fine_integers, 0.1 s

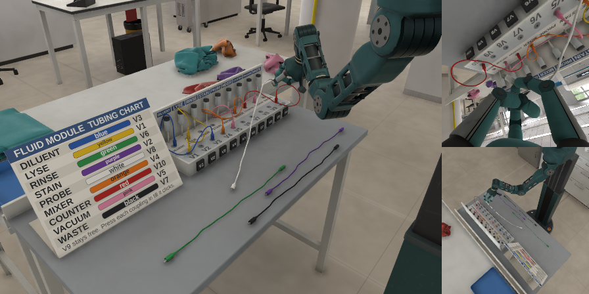R 572 -289 1088, 70 -2 -71, 63 48 61, 15, tips 0 30 106, 6 4 148, -9 5 150. Base. Camera -168 782 1625, 59 -60 -54, -72 -69 0
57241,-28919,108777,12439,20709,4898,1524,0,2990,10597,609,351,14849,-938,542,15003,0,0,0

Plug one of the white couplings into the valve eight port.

58860,-29059,108632,13570,19499,6294,40,0,2982,10604,-449,-209,14120,66,-19,14388,2,0,1
